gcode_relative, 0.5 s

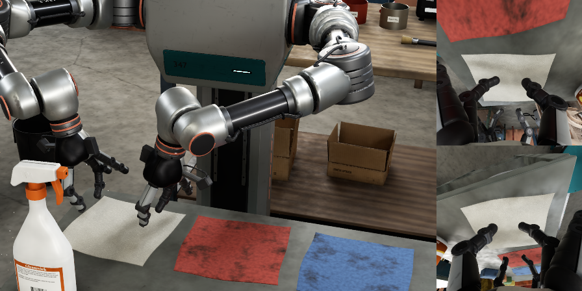R 590 -132 837, 3 25 -97, -98 19 2, 36, tips 0 -30 144, 23 104 128, 0 24 146, -23 104 128. L 608 14 840, -3 -26 -97, 98 -20 2, 38, tips 0 31 145, 23 -102 130, 0 -25 146, -23 -102 130. Camera 1758 456 1604, -86 -23 -45, -27 96 1

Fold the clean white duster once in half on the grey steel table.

T1 G91 G1 X1.7 Y0.9 Z-9.3 A0.8 B-1.1 C3.8 S40.1
T2 G91 G1 X-0.6 Y-2.8 Z-12.0 A-0.4 B1.4 C3.7 S39.4
T2 M100 (middle) 0.0 -8.5 1.0
